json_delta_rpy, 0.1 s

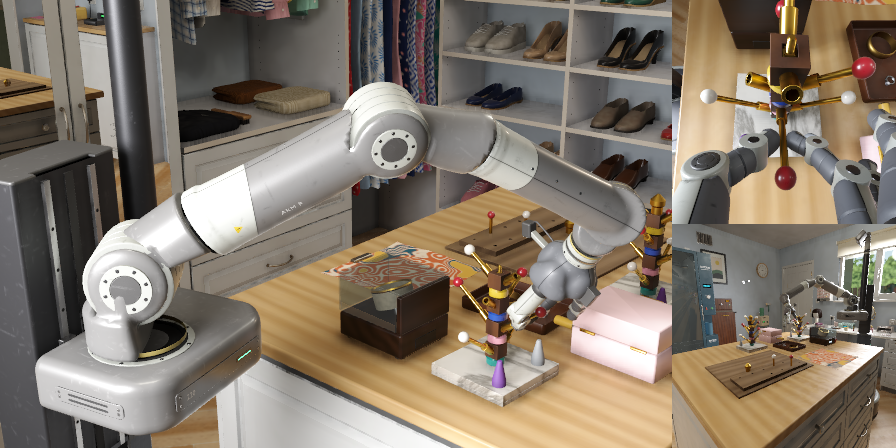R 456 512 135, -50 25 -83, 38 92 5, 4, tips 0 -16 176, 30 94 177, 0 12 179, -30 96 176. Base. Camera 868 -883 823, -46 82 -34, 88 48 -2

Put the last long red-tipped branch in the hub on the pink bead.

{"arm": {"grip": 0.06, "thumb": {"thumb_x": 0.0, "thumb_y": -1.6, "thumb_z": 0.1}, "middle": {"middle_x": 0.0, "middle_y": 1.6, "middle_z": 0.3}}}
